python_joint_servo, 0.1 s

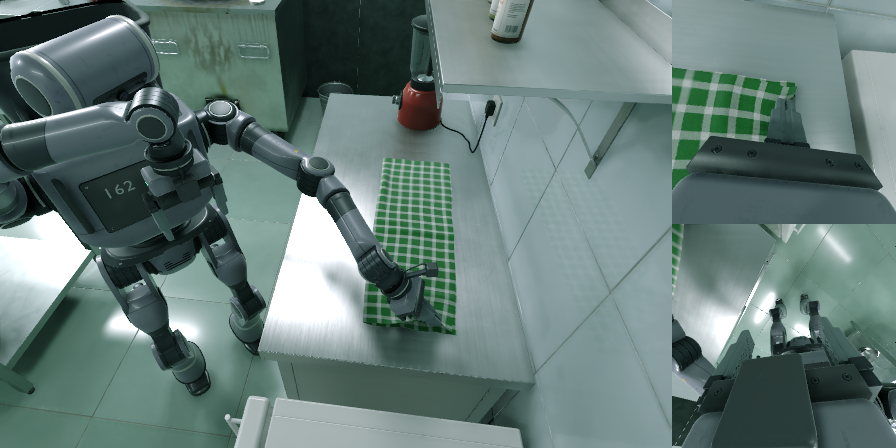R joints 134 -4 -103 62 -44 98 -116, 401 38 1217, 0 0 -100, 0 -100 0, 94. L joints 76 25 -78 39 -142 57 64, 726 392 922, 59 40 -70, 58 -82 2, 2. Torso joints 386. Camera 939 -52 1704, -55 42 -72, 61 79 -1
right.servo_j([2.347, -0.073, -1.805, 1.075, -0.760, 1.714, -2.026])
right.gripper.move(0.094)
left.servo_j([1.325, 0.430, -1.356, 0.682, -2.480, 0.989, 1.112])
left.gripper.move(0.002)
torso.move(0.386)

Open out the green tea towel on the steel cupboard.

left.servo_j([1.324, 0.430, -1.356, 0.680, -2.479, 0.988, 1.111])
